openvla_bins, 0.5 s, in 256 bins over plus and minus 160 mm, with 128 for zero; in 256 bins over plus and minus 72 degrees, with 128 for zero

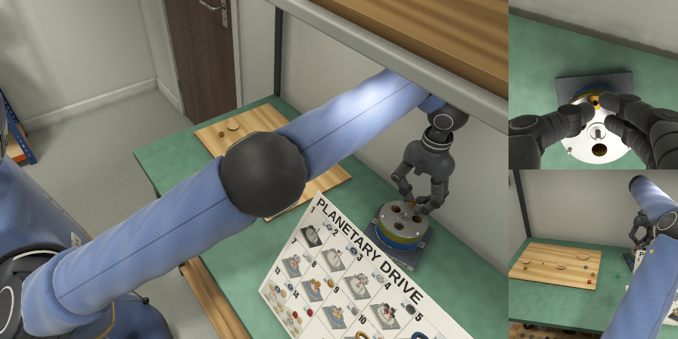R 394 72 945, 3 70 71, 70 49 -52, 7, tips 0 -9 173, 15 15 175, -15 24 178. Base. Camera 844, -2 -71 -71

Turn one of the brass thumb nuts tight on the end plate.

128 128 128 128 129 129 0 128 137 125 128 127 128 128 128 128 128 128 128
